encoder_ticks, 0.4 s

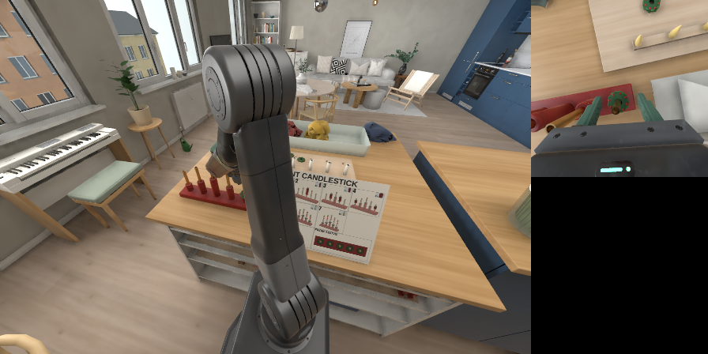R joints -48 27 105 -26 39 -107, 454 253 137, 34 -4 -94, -11 -99 0, 64. Torso joints 455. Base. Head 15 40. Camera -88 22 666, 74 19 -64, 25 -97 0
1506,2355,3238,1749,2493,832,64,455,0,0,2048,2215,2504

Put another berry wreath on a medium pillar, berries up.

1530,2380,3174,1744,2592,993,64,455,0,0,2048,2213,2504
